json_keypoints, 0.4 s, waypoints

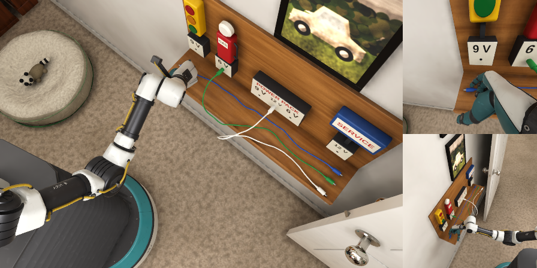R 640 -226 38, 19 59 -78, 90 -42 -9, 52, tips 15 -1 125, 15 89 125, 6 44 74, -10 41 66, -22 39 59. Base. Camera 177 -639 1105, 25 20 -95, 44 -90 -7
{"arm": {"points": [616.8, -296.7, 132.4, 607.3, -211.0, 41.5, 672.6, -241.0, 35.0], "thumb": [15.1, -1.1, 124.8], "index": [14.9, 88.6, 125.5], "middle": [6.1, 43.5, 74.3], "ring": [-10.0, 40.6, 66.2], "little": [-21.6, 39.3, 59.2]}, "base": [0.0, 0.0, 0.000]}

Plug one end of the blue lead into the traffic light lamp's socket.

{"arm": {"points": [639.1, -323.8, 137.1, 631.6, -246.5, 42.5, 678.4, -257.6, 41.9], "thumb": [15.0, 15.7, 124.6], "index": [14.9, 70.7, 125.6], "middle": [5.8, 43.3, 73.1], "ring": [-10.0, 40.6, 65.8], "little": [-21.3, 39.3, 58.9]}, "base": [0.0, 0.8, 0.000]}
